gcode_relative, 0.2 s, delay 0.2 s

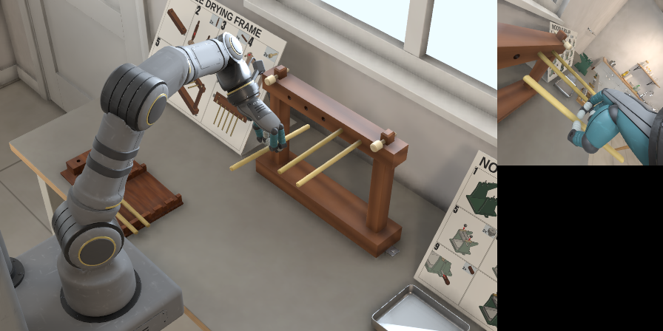R 469 -28 251, 3 -10 -99, -6 -99 10, 1, tips 15 28 90, 16 45 92, 6 38 54. Base. Camera -356 -891 1280, 49 56 -67, 74 -67 -2

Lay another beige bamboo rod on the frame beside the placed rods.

G91 G1 X4.2 Y-2.8 Z0.6 A0.0 B0.0 C0.0 S0.0
